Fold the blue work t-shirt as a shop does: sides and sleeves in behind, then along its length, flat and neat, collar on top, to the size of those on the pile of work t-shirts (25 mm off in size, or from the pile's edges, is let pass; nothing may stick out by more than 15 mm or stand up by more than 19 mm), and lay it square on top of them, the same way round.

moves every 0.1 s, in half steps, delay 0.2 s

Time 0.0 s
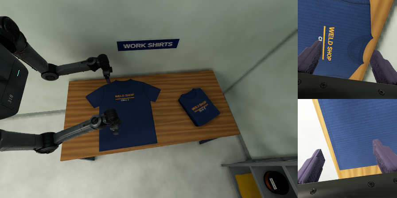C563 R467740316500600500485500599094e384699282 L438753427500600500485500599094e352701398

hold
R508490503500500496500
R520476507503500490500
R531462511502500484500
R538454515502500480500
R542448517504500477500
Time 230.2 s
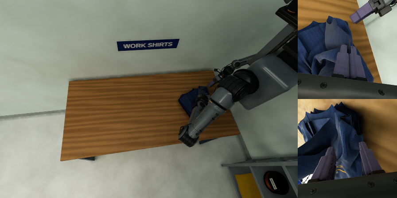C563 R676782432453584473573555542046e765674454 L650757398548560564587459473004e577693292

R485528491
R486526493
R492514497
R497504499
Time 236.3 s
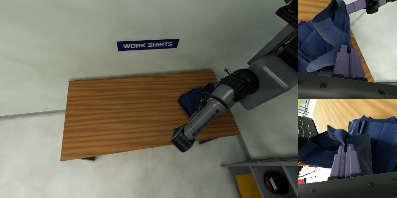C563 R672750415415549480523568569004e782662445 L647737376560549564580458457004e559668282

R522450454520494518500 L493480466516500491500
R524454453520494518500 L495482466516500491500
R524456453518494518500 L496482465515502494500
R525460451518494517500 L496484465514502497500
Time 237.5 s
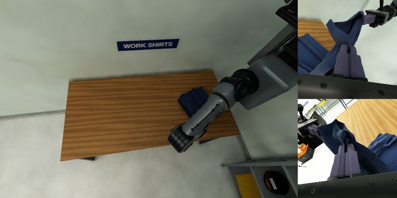C563 R688725385405524481491538592003e791653437 L644726353565520573575467442004e553652280

R522488463511494511500 L501494476510502498500
R519490466511494511500 L502494478508502499500
R516492470507496508500 L501496480508500499500
R508496484504498505500 L500498489
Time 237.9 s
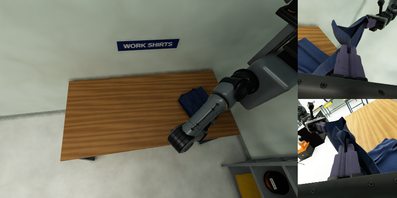C563 R692722377404518479485529595003e792654435 L645725347566514574574471439004e553651280

hold
R500500500
L500500500
hold
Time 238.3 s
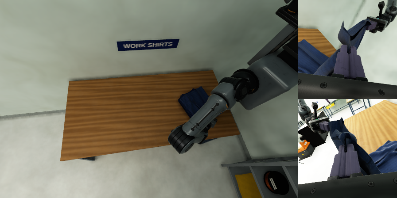C563 R694722374404516478483527595003e792654435 L645724346566512574574471439004e553651280

hold
hold
hold
hold
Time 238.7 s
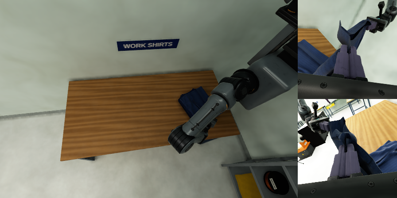C563 R694722374404516478483527595003e792654435 L645724346566512574574471439004e553651280

hold
hold
hold
hold
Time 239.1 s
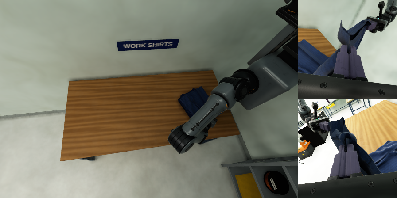C563 R694722374404516478483527595003e792654435 L645724346566512574574471439004e553651280

hold
hold
hold
hold
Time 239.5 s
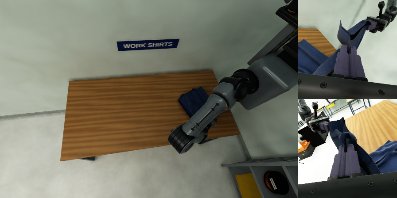C563 R694722374404516478483527595003e792654435 L645724346566512574574471439004e553651280

hold
hold
hold
hold
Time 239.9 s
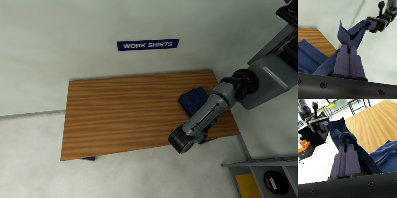C563 R694722374404516478483527595003e792654435 L645724346566512574574471439004e553651280

hold
hold
hold
hold
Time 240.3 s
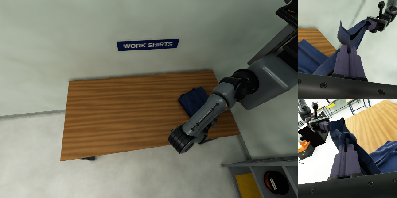C563 R694722374404516478483527595003e792654435 L645724346566512574574471439004e553651280

hold
hold
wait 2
L509500505499504503500
L517502510498506505500
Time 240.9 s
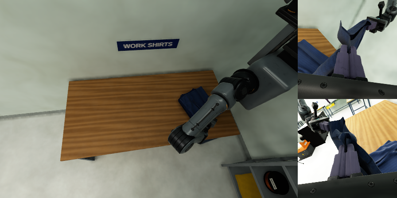C563 R694722374404516478483527595003e792654435 L645724346566512574574471439004e553651280

L521504515497508508500
L526504515495508509500
L524506516496508510500
L525506518496508510500e489520522
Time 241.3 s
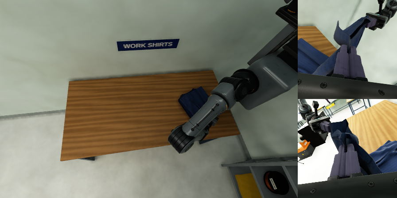C563 R694722374404516478483527595003e792654435 L649725349569517570572474436004e553653280

L525506518495510509500e477526540
L524508521495510509500e478528541
L525510518496508510500e483530542
L528510521495508513500e486534545
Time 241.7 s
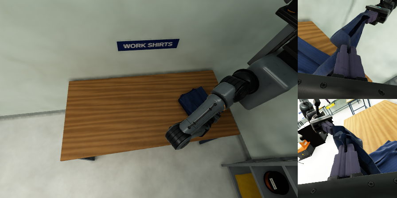C563 R694722374404516478483527595003e792654435 L655727353572525564569476432004e550658286

L530512526493508514500e490540545
L534516529491504515500e497548545
L534516529489500515500e504552546
L531520528489500515500e509552544
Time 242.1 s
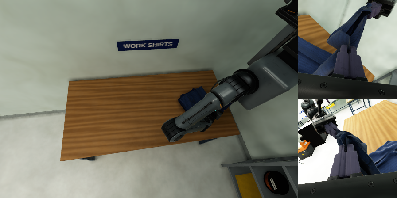C563 R694722374404516478483527595003e792655435 L661730359572535560568480430004e548668296

L527522530489500515500e514552540
L522522532488498513500
L516520533488498513500
L508522531487496512500
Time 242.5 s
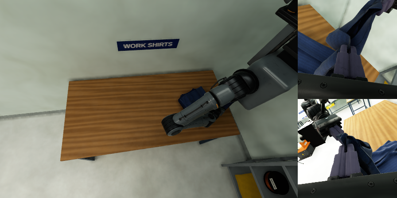C563 R694722374404516478483527595003e792655435 L667734365567548556571481432004e551679305

L505522533487494510500
L502522532488494507500
L502520532488494507500
L500520530490494506500
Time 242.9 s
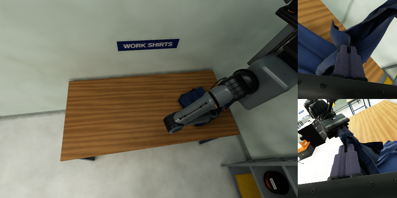C563 R694722374404516478483527595003e792654435 L669739372561558554574480436004e555686310

L499520529492494506500
L496518523492496506500
L498514520493498503500
L496508512494498502500
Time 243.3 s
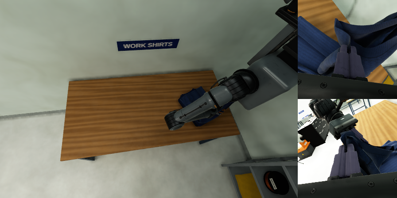C563 R694722374404516478483527595003e792654435 L669743378557564551578479441004e557690315

hold
hold
hold
hold
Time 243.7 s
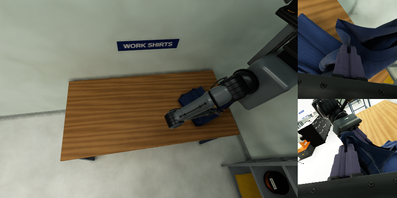C563 R694722374404516478483527595003e792654435 L668744380555566550579478442004e557690316

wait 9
R496500506502498499500 L493502505499498498500
R493502509501498497500 L485502511498498494500
R490502513 L480504515495496493500
R488502513497500499500 L476504516494496492500
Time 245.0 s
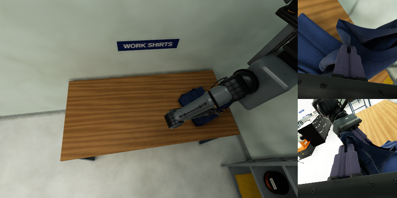C563 R693722375404517478483527595003e792654435 L667745381556566550579476443004e556689316

R488504513497498497500 L476506516494496492500
R486504512498498496500 L473508520493494492500
R486504508500498496500 L473510520492494490500
R486504502500498496500 L473512520491496489500
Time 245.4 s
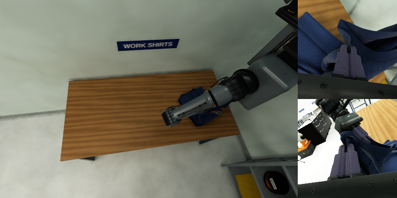C563 R690723378405519477483529594003e792654436 L661746385558564550579469448004e552685318

R484504498500498496500 L473514520489496489500
R484504498501498493500 L474514521488496492500
R484504498502496495500 L475516519488496492500
R485506495502496495500e492510507 L475518519489496489500
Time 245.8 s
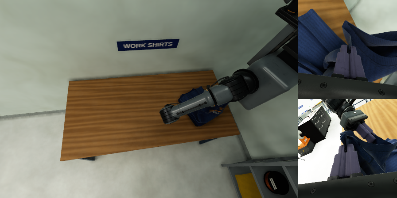C563 R687724378406523476483529594003e791655437 L656749389562564547578459453004e548682321

R483504496504498494500 L477520518489496489500
R483504496504498494500 L479520517490496491500
R485504495502496495500 L483520518491496493500e495496519
R485504495503496497500 L485518515491498493500
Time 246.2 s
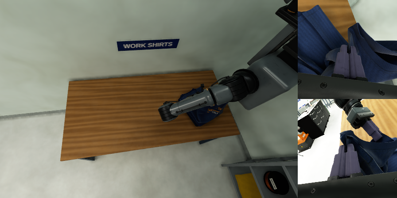C563 R683725377407527474482528594003e790657437 L650753393565562543576449459004e547680324

R488504496503498497500 L486516514493498494500
R490502496 L489514509494498496500
R495502498 L495508504
R497500499
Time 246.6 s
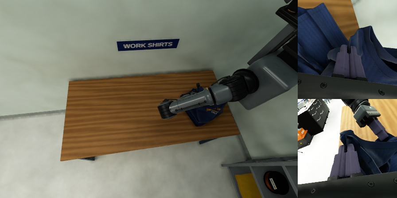C563 R680726376409530473481527594003e789659437 L647757396567562541574444464004e546680327

hold
hold
hold
hold
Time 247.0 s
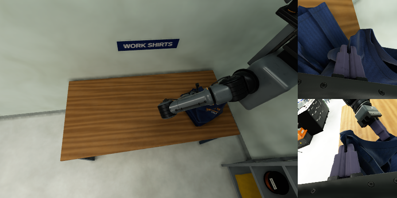C563 R680726376409530473481527594003e788660437 L647757396567562541574444464004e546680327

hold
hold
hold
hold
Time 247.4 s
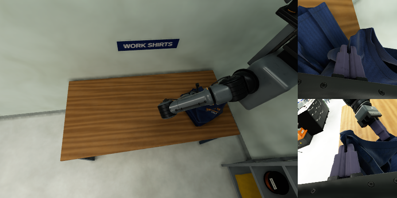C563 R680726376409530473481527594003e788660437 L647757396567562541574444464004e546680327

hold
hold
hold
R494502502498500494500 L497504503498500496500
R489506505496500491500 L493508505497500493500
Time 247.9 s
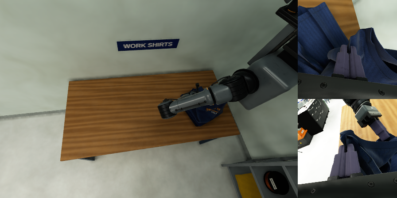C563 R680726376409530473481527594003e788660437 L647757396567562541574444464004e546680327

R483508507494500490500 L490508506497500493500
R481510508493502488500 L488510507497500493500
R479510506492502486500 L488512507496500491500
R479510506492502486500 L488514507495500489500
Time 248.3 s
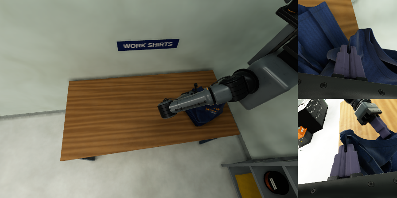C563 R677728377411536472484532593003e787661438 L645759397570559540571439465004e546680328

R477512507492502486500 L486514508495500489500
R477514507491502484500 L484514509495500489500
R475516508492504481500 L483514507495498489500
R475516508492504481500 L483516507493498488500
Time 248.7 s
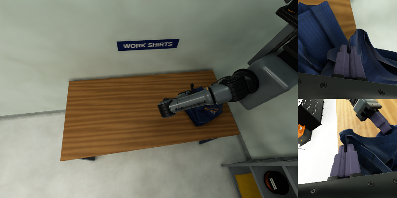C563 R672730379415544471490540591003e785665439 L642762399575554538565432467004e546680329

R477514507493502483500 L484516504493498488500
R477514507493502483500 L483514507495498489500
R479516506493502483500 L484514504495498489500
R479516506495502483500 L484514504494498490500
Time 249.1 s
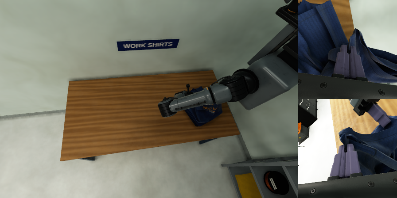C563 R667734380421554470497545589003e781670441 L639766400579549537560425471004e547681330

R481516506496502484500 L486512503494498492500
R483512505495502487500 L486512503497498493500
R484512504495502487500 L488512503497498493500
R489510505497502488500 L493508503498500494500
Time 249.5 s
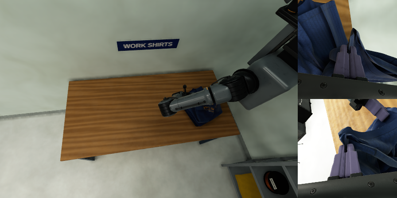C563 R662737382427561469504549587003e775675443 L636768401582544536554420475004e547683331

R494506502 L496504502498500496500
hold
hold
hold
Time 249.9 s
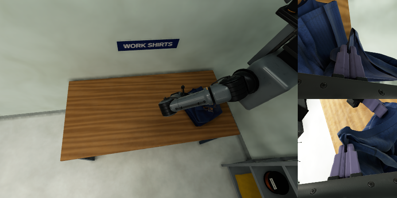C563 R661739382430565469507549587003e773676444 L634770401583542536552418476004e548683332

hold
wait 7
R493504499499500498500 L496504502497496497500
R486508497498498496500 L493510503496492495500
R482510499500496496500 L488512503497490493500
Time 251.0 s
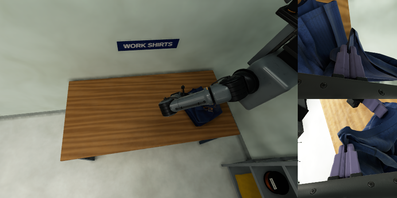C563 R660739382431565469508549587003e772677444 L634770402583542537552417478004e548683332

R484514498500496496500 L486514503496490491500
R481516497500496496500 L484516504494488490500
R480516499501496493500 L482518503494486490500
R482518499501496493500e463518515 L479518502494486490500
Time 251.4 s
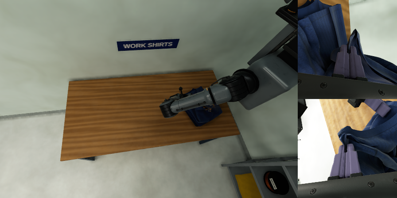C563 R656742382434567467506549587003e767681446 L631773403583538542547413485004e550686330

R482518499500496494500 L479520502494486490500
R486518502500496494500 L477520503495484487500
R486518503500498494500 L476522499493484488500
R487520505497500493500 L475522497493490488500
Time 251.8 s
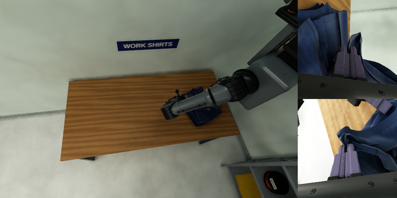C563 R652746382438571466506548588003e760685449 L627777403581533549541409494004e553689327

R489520509493500494500 L475520497493494488500
R488518513494500496500 L473520498494496490500
R488518518494500496500 L475522493495500489500
R489518520494502496500 L473520492495502489500
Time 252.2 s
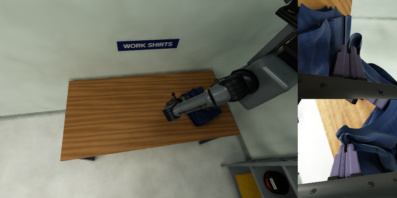C563 R650750384441572463508550586003e755686450 L621782402580528552533405501004e556691328

R491518521496502495500 L474518494494500490500
R493516520496500495500 L475518493494500492500
R495514519495500498500 L477516490497502493500
R495512519497500497500 L478514494497502493500
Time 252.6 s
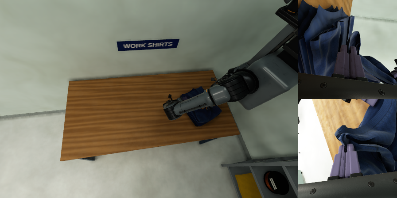C563 R648754388443572461510553584003e752686452 L615786400583524551525403505004e558694331

R496512517497502497500 L482512494496500495500
R499506509 L490506497498500496500
R501502502
L500500500500500500500
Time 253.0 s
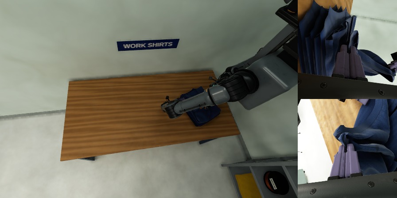C563 R647756391444572459511555583003e751685453 L612789399584521550521402506004e560695333

hold
hold
hold
hold
